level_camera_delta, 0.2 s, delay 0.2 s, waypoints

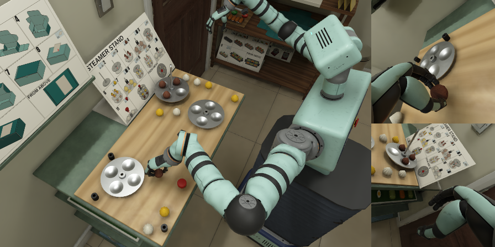R 155 768 1110, 0 100 0, -99 0 -17, 45, tips 12 11 105, 20 68 105, 5 68 106. L -87 883 430, 0 100 0, 98 0 19, 27, tips 12 -19 105, 20 -59 105, 5 -59 105. Base. Camera 1795, 1 81 59, 100 -1 0

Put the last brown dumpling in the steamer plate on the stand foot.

R500500500500499500501t500500500i500500500 L518487595500502500486t500490498i499503499m500505499 B501500500
